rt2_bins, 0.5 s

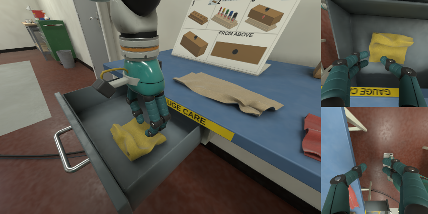R 273 -403 984, 1 0 -100, -100 0 -1, 36, tips 0 -27 146, 12 26 146, -12 26 147. L 294 240 833, 0 1 -100, 0 100 1, 27, tips 0 22 146, 12 -22 146, -12 -22 147. Base. Head 46 36. Camera 168 63 1031, 57 58 -58, 72 -70 0

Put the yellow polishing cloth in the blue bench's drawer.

0 128 128 128 128 128 128 181 128 128 128 128 128 128 128 128 128 127 122 85 128 128 128 199 128 128 128 128 128 128 128 128 128 128 128 128 128 128
